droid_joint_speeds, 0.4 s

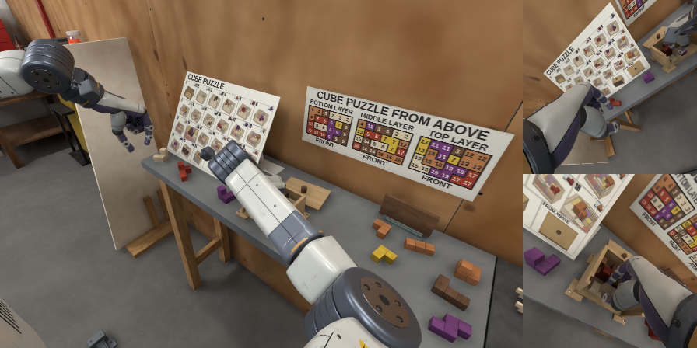R joints 64 2 -75 83 25 -88 72, 585 102 49, 2 0 -100, 100 1 2, 6, tips 15 32 125, 15 62 125, 7 44 66, -10 41 59, -22 41 53. L joints 78 94 -67 132 75 -68 41, 430 370 203, 0 0 -100, -100 0 0, 14, tips 15 -26 125, 15 -68 125, 6 -43 74, -10 -40 66, -22 -39 59. Torso joints 705. Camera 198 -224 516, 62 53 -59, 65 -76 0

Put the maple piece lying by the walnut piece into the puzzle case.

[-0.01, 0.01, 0.00, 0.03, 0.00, -0.02, 0.01, 0.94, 0.000, -0.019, 0.006, -0.002, 0.017, 0.004, 0.000, 0.000, 0.000, 0.000, 0.000, 0.000, 0.000, 0.000, 0.000, 0.00, 0.00, 0.00, 0.00, 0.00, 0.00, 0.00, 0.85, 0.000, 0.000, 0.000, 0.000, 0.000, 0.000, 0.000, 0.000, 0.000, 0.000, 0.000, 0.000, 0.000, 0.000, 0.000, 0.000]
